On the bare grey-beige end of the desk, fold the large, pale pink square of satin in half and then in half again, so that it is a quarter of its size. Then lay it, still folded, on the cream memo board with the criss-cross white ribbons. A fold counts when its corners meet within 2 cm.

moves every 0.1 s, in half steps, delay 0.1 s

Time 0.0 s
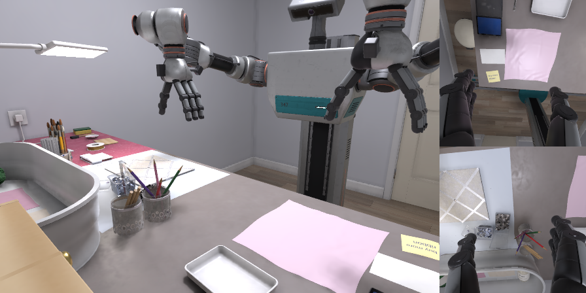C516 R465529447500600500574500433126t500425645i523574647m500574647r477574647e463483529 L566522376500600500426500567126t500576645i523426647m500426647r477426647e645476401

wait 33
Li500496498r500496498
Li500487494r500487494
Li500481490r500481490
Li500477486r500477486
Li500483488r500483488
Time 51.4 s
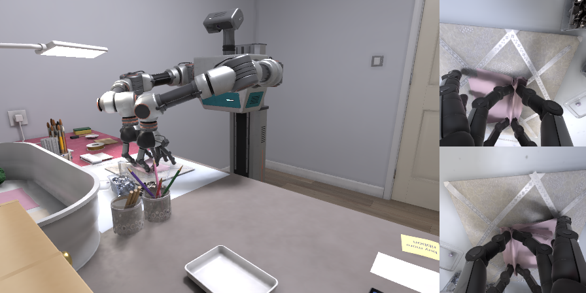C516 R412586506507600495567499574000t500489645i523584643m500506646r477577645e388515588 L431587489495600507434502425011t500517644i523404635m500488645r477407636e513504482

Lt500510501m500492501r500493494
Lt500507501i500496496m500498501
Lt500502500i500497497m500501500
Lt500494499i500498498m500508498r500501501
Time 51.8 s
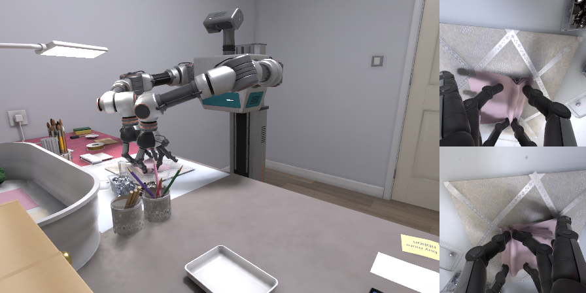C516 R412586506507600495567499574000t500489645i523584643m500506646r477577645e388515588 L431587489495600507434502425034t500527645i523400632m500476647r477398630e513503482

Lt500489497i500501501m500514495r500504503
L498502501t500487496i500504503m500517494r500506505
Lt500491498i500506505m500510497r500506505
L498500501t500506502i500495495m500489504r500497498
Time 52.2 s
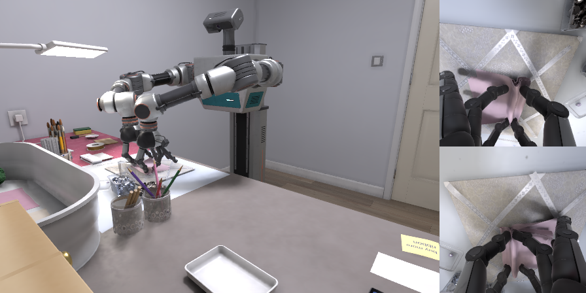C516 R412586506507600495567499574000t500489645i523584643m500506646r477577645e388515588 L430587490495600507434502425009t500517642i523404635m500491642r477402633e512504483

Lm500485505r500494496
L498500501
hold
Lt500503501
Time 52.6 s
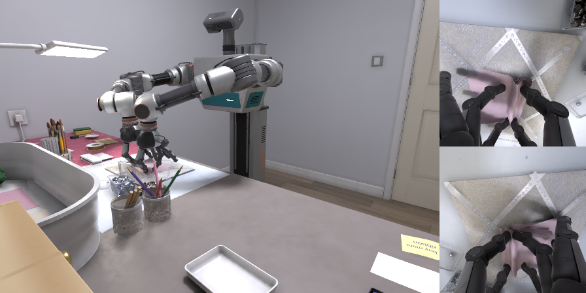C516 R412586506507600495567499574000t500489645i523584643m500506646r477577645e388515588 L430587490495600507434502425027t500523644i523399630m500478646r477398630e512504483

Lr500498498
hold
Lt500502501
hold
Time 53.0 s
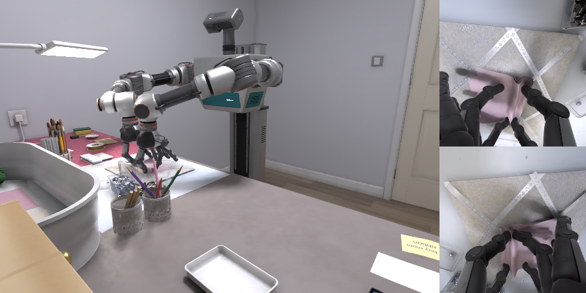C516 R412586506507600495567499574000t500489645i523584643m500506646r477577645e388515588 L430587490495600507434502425029t500524645i523398629m500477646r477399631e512504483

Lt500502501
Lt500502501
hold
hold
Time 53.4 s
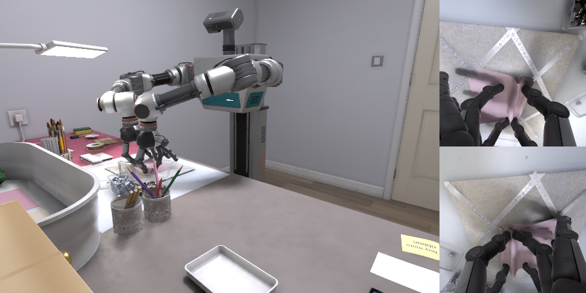C516 R412586506507600495567499574000t500489645i523584643m500506646r477577645e388515588 L430586490495600507434502425030t500525645i523398629m500477646r477399631e512503483

L500504500495500503500
L500504500493500507500
hold
L499502498498500501500
